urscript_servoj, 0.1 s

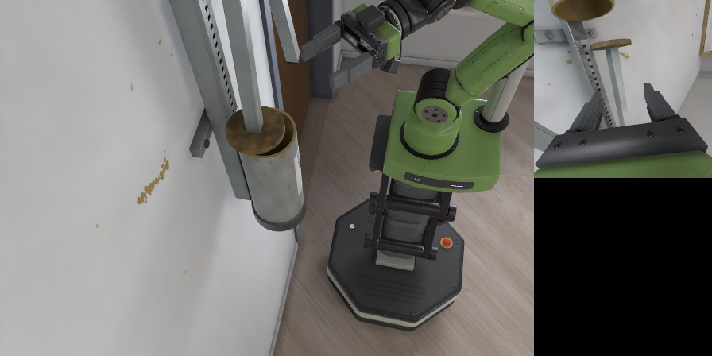R joints 97 -32 15 106 -42 9 17, 293 -221 1627, 74 -68 -4, 68 73 2, 68. Torso joints 382. Camera 864 -101 2265, -47 -21 -86, -24 96 -11
servoj([1.6856, -0.5627, 0.2578, 1.8506, -0.7304, 0.1504, 0.3013])
rq_move(70)
set_torso([0.382])

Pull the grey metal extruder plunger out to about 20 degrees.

servoj([1.7118, -0.5723, 0.2913, 1.8938, -0.6697, 0.0478, 0.3182])
